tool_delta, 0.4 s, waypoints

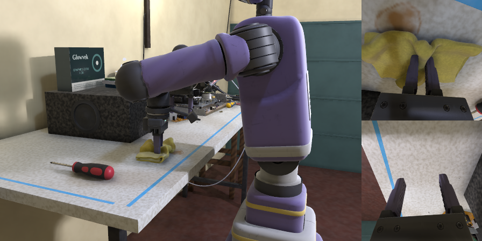R 2 197 1029, 0 100 0, -97 0 25, 50. L -63 279 870, -1 100 0, -24 0 -97, 10. Camera 298, 0 22 98, 100 0 0

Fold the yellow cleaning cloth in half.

R500500500 L500500499500500500497
